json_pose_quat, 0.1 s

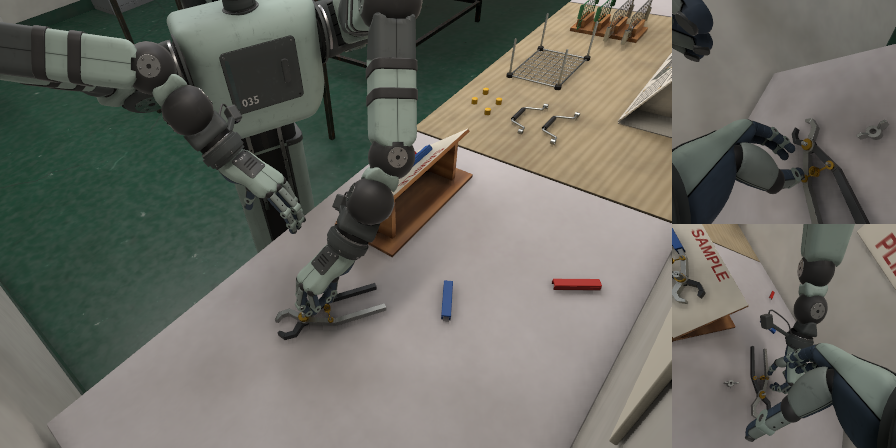R 397 -85 180, 0 0 -100, 76 64 0, 81, tips 13 -10 103, 18 89 104, 3 89 105, -11 90 102. L 504 -63 51, 4 -6 -100, -16 98 -6, 20, tips 12 -23 105, 20 -55 105, 5 -56 105, -8 -34 55. Base. Camera 966 -157 675, -69 21 -69, 39 92 -11
{"right": {"position": [0.397, -0.085, 0.180], "rotation": [0.000, 0.422, 0.907, -0.002], "gripper": 0.081, "thumb": [0.013, -0.010, 0.103], "index": [0.018, 0.089, 0.104], "middle": [0.003, 0.089, 0.105], "ring": [-0.011, 0.090, 0.102]}, "left": {"position": [0.504, -0.063, 0.051], "rotation": [0.017, -0.083, 0.996, -0.031], "gripper": 0.020, "thumb": [0.012, -0.023, 0.105], "index": [0.020, -0.055, 0.105], "middle": [0.005, -0.056, 0.105], "ring": [-0.008, -0.034, 0.055]}, "base": [0.000, 0.000, 0.000]}

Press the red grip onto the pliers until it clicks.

{"right": {"position": [0.398, -0.086, 0.180]}, "left": {"position": [0.521, -0.058, 0.063], "rotation": [0.018, -0.109, 0.993, -0.029], "gripper": 0.022, "index": [0.020, -0.057, 0.105]}}
